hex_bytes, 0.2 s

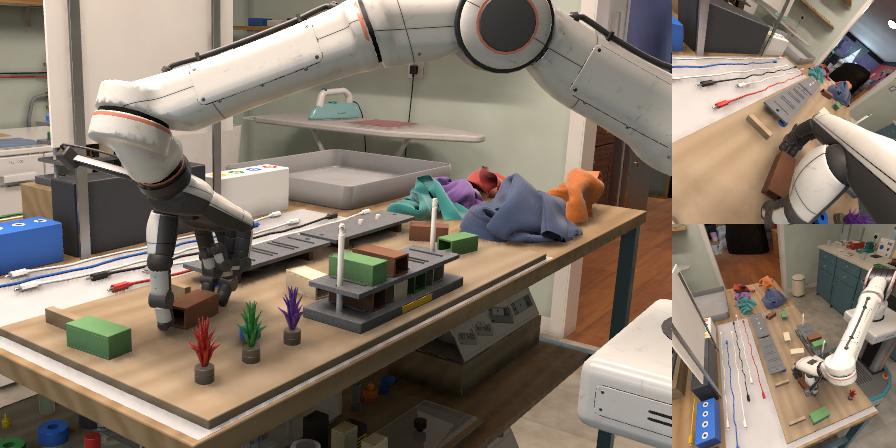R -185 347 994, 0 100 0, 43 0 90, 90, tips 21 11 177, 34 122 178, 9 122 178, -14 57 94, -31 55 85. Base. Camera 1233, 1 23 97, 100 -3 0

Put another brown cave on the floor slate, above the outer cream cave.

8008008008008008007077FF86F80080178680080078E800800800800800800800800800800
